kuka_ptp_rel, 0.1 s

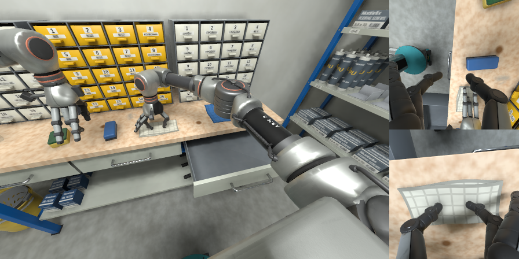R joints 93 6 -92 46 -87 90 137, 675 -27 879, 0 0 -100, 12 99 0, 45, tips 0 -32 145, 23 102 129, 0 31 146, -23 102 129. L joints 118 33 -114 72 -66 90 28, 620 224 1014, 0 0 -100, 99 -11 0, 46, tips 0 33 145, 23 -102 129, 0 -31 147, -23 -103 129. Torso joints 572. Base. Camera 128 -29 1309, 70 -26 -66, -35 -94 0

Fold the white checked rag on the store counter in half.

R: GRIP(35.5)
L: GRIP(45.7)
